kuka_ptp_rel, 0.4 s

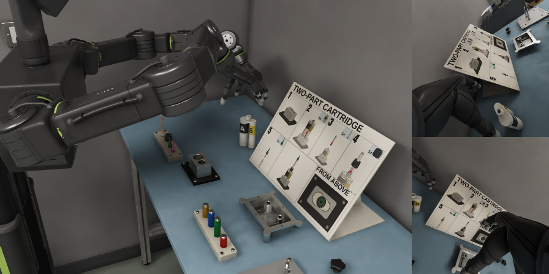R joints 112 14 -96 93 -106 81 -99, 543 39 307, 0 0 -100, 100 0 0, 81, tips 13 -10 103, 18 89 104, 3 89 105, -11 90 102, -24 88 86. L joints 80 53 -75 71 98 -62 -28, 631 305 192, 0 0 -100, -75 67 0, 81, tips 13 11 103, 20 -89 104, 5 -90 105, -9 -34 56, -18 -32 50. Torso joints 735. Camera 329 -943 772, 11 86 -50, 99 -12 0

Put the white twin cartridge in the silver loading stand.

L: PTP_REL {A1 -3.23, A2 -0.29, A3 -0.17, A4 0.01, A5 -0.86, A6 3.27, A7 -0.20}
